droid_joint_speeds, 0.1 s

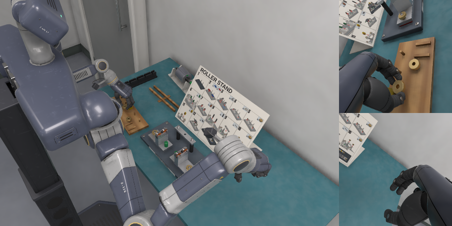R joints 96 70 -49 95 78 -94 -14, 370 -519 368, 0 0 -100, 100 0 0, 37, tips 15 21 124, 24 73 125, 6 73 125, -10 41 66, -22 39 60. L joints 100 31 -99 98 63 -74 -63, 377 239 62, 0 0 -100, -50 86 0, 21, tips 15 -29 124, 24 -65 125, 6 -65 125, -10 -41 57, -21 -40 52. Torso joints 735. Base. Camera -109 -775 1130, 42 56 -71, 79 -61 0

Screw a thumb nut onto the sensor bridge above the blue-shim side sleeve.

[0.00, 0.00, 0.00, 0.00, 0.00, 0.00, 0.00, 0.61, 0.000, 0.000, 0.000, 0.000, 0.000, 0.000, 0.000, 0.000, 0.000, 0.000, 0.000, 0.000, 0.000, 0.000, 0.000, -0.08, -0.15, -0.12, 0.19, -0.29, 0.06, 0.40, 0.94, 0.000, 0.000, 0.000, 0.000, 0.000, 0.000, 0.000, 0.000, 0.000, 0.000, 0.000, 0.000, 0.000, 0.000, 0.000, 0.000, 0.000, 0.000, 0.00]
